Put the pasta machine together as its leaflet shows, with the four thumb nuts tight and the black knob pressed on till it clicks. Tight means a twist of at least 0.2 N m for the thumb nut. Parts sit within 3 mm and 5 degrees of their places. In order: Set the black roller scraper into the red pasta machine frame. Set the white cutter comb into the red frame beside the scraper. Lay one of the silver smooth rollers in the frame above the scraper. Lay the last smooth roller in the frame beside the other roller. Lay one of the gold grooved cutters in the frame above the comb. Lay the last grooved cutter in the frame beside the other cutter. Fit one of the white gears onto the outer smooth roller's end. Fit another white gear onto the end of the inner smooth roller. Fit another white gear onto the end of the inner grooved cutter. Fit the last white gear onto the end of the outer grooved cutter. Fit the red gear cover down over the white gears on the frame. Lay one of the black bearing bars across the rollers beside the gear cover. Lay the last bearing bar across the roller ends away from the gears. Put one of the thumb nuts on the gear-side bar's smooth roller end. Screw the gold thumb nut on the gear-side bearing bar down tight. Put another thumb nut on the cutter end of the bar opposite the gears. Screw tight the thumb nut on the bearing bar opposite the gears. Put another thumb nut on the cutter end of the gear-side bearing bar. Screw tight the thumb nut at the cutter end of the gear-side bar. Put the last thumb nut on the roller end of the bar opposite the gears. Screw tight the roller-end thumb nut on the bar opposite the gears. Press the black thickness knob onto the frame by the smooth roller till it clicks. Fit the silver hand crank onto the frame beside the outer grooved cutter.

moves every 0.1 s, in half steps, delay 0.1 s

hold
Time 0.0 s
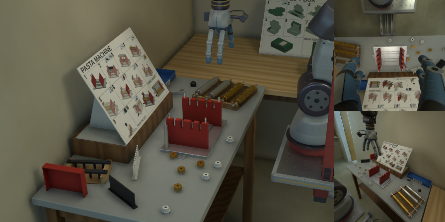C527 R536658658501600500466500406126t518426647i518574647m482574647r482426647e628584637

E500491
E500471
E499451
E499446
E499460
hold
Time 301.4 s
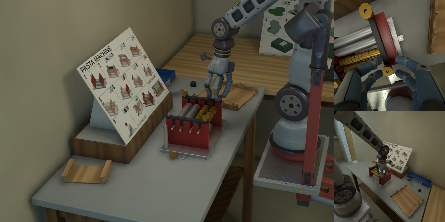C527 R535708680488599496557510581026t518479647i518521647m482522646r482477647e607591641

R502498496502462511500r500501500
R502498496501460509500r500501500
R501498497499460510500
R501500497499462510500
R502500496499462510500
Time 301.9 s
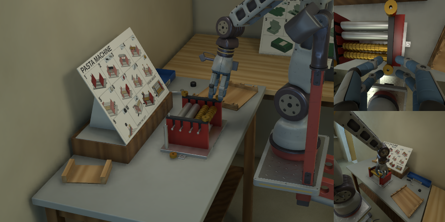C527 R535707679481598490524515596026t518479647i518521647m482522646r482479647e608591639

R501500495499462510500
R500498496500462512500
R501498497500462512500
R501500497499462510500
R501500497501462509500
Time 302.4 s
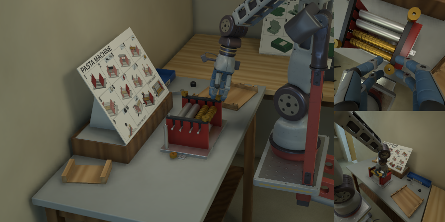C527 R535707678476595481486516598026t518479647i518521647m482522646r482479647e606591639

R501500497501460509500
R501498497499460510500
R500500496499462510500
R500500496500462512500
R501500497499462510500
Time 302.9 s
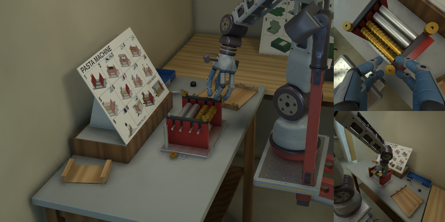C527 R536707677476593472451513586026t518479647i518521647m482522646r482479647e603590642

R501498497499462510500
R500498496499462510500
R500500496499462510500m500499500
R501500497499462510500
R500500496499462510500
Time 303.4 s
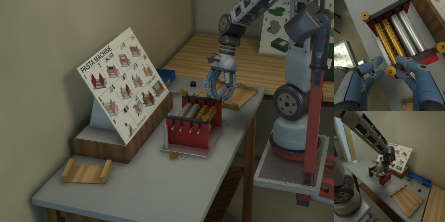C527 R536706675478590463424508564026t518479647i518521647m482522646r482479647e599590646

R500500496500462512500
R500500496499460510500
R499498494501464509500m500498500
R492500477499478505500
R493500463499492503500m500499500
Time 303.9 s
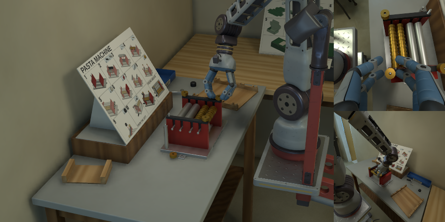C527 R536706674483588456407500536026t518479647i518521647m482521646r482479647e596590649

R521500481
R553498516m500501500
R535500561
R496502585m500489497
R451502544m500481496
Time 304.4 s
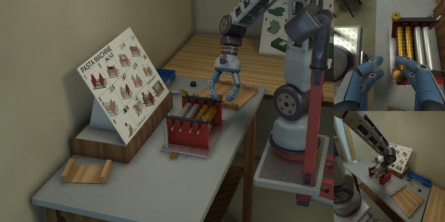C527 R540706674483588455406499534026t518479647i518521647m482536649r482479647e598590647

R427500477m500494499
R456500424m500499500
R501498402m500502501
R547500454r500515498
R570500522r500505499
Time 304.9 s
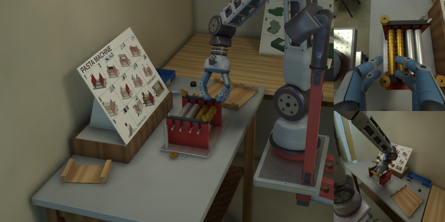C527 R533706667484588456406500534026t518479647i518521647m482520647r482477647e599590646

R536500558r500501500
R490502563r500499500
R482502545m500483496
R491500517
Rm500498499
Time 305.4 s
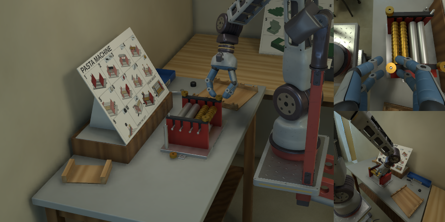C527 R537706678484588455406500534026t518479647i518521647m482523647r482479647e595591651

Rm500501500
R499502498503500498500
R494502485515500494500
R489502472526500490500
R491502473532500488500
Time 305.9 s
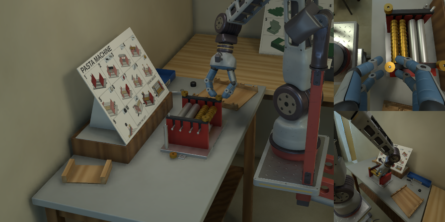C527 R537706677485590459406501535026t518479647i518521647m482521646r482479647e596590649

R493504483535500489500
R496504489535500489500
R498504492534500487500
R498502497529500490500
R498502497524500493500
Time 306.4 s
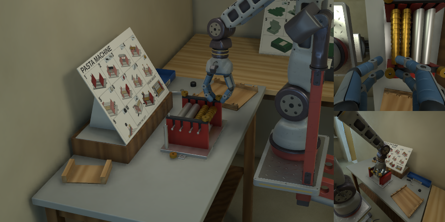C527 R536708674496599489406501534026t518479647i518521647m482521646r482479647e605590642

R499502498
hold
hold
hold
Rt500509500i500492500m500493501r500508500
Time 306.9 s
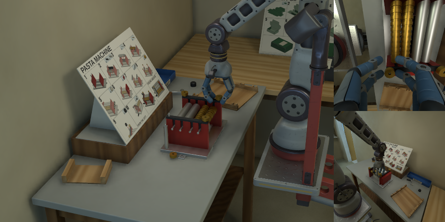C527 R536708674499600499406500534026t518479647i518521647m482521646r482479647e606591642

Rt500516498i500489498m500486495r500514495
Rt500517497i500489498m500492497r500514495
Ri500489497m500490499r500514495
Rt500504499i500491498m500486495r500514495
Ri500493498
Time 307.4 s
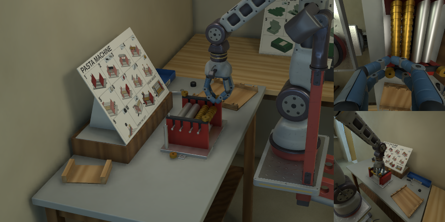C527 R536708674499600499406500534000t518496645i518509645m482519647r482483646e606591642

R500500500502500499500r500514494
hold
hold
R498498501500506500500t500498501i500501501m500500501r500499500
R498498501500512500500t500501501i500498501m500500501
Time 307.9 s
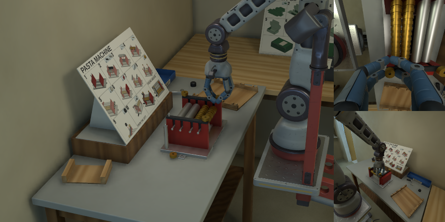C527 R536708674500600500407500536000t518495645i518508646m482519647r482483646e606591642

R498500501500514500500m500499500
R498500501500516500500i500496500m500499499r500500501
R497500502500518500500t500502499i500495498m500492498r500505499
R497500502500522500500t500510494i500484491m500480492r500517493
R497500502500528500500t500519488i500472482m500468484r500530485
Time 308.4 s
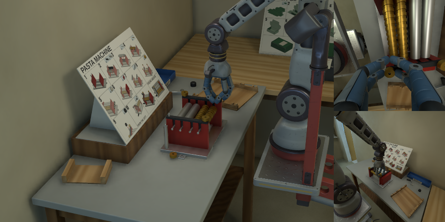C527 R535708674500600500413500550000t518495646i518507646m482518647r482482647e605591643

R497500502498534501500t500524485i500466476m500461478r500537479
R497500502498538501500m500462478
R497500502500536500500
R497500502500528500500
R495498499500518500500
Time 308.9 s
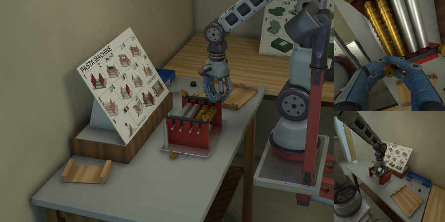C527 R535708675500600500431500572000t518497645i518506645m482517646r482484646e604590643

R495498499500514500500
R495498499500512500500
R495498499498514501500
R493498500498514501500
R493498500500522500500
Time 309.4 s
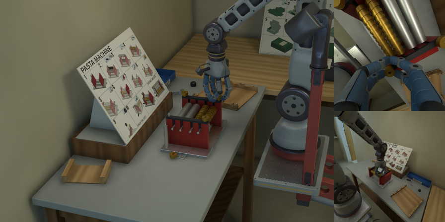C527 R534708676500600499439501579000t518497645i518506645m482516646r482484646e604590643

R491498501500530500500
R490498499500528500500
R492498498501520502500
R492498498499514503500
R492498498499514503500
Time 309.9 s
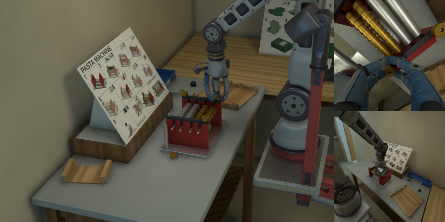C527 R534708676500600500455500589000t518497645i518506645m482516646r482484646e603590644

R500500500500498500500
hold
Rr500534480
R496500498
Rm500464479
Rt500521486i500468478m500465480r500533481
R496498498t500509493i500481488m500476488r500522489
Rt500491500i500504498m500496498r500503498
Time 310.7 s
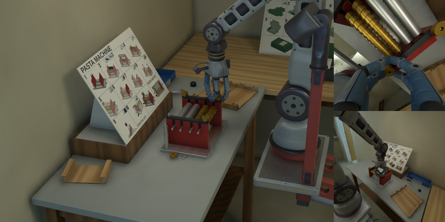C527 R535709677501600500455500589000t518496645i518506645m482516646r482485645e603590644

Rt500481502i500517502m500507501r500492501
R499492498t500483502i500518502m500508500r500491501
R499476498i500514502m500508500r500492501
R500454500500498500500m500504500r500496500
R500432500500496500500m500501500r500499500
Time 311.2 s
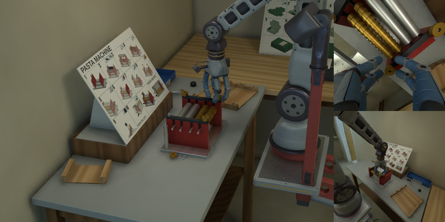C527 R534705676500600500455500589029t518477646i518522646m482524646r482476647e606591642

R500412500500496500500m500499500r500501500
R500400500502494499500
R497394499502492499500
R492392498499492498500
R480398493499492498500
